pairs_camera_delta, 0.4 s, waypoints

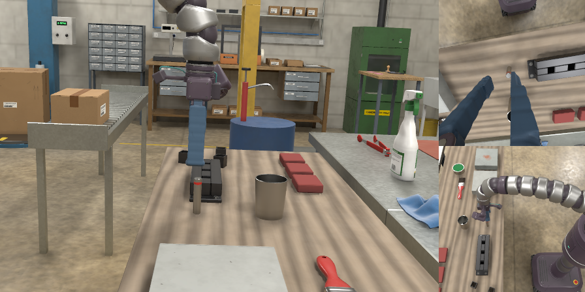R -54 24 1166, -6 97 22, -2 -22 97, 48. Camera 1314, 4 -97 -22

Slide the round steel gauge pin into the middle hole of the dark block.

position x=+0 y=+5 z=+1 rotation rx=+0.1 ry=+0.2 rz=-0.7
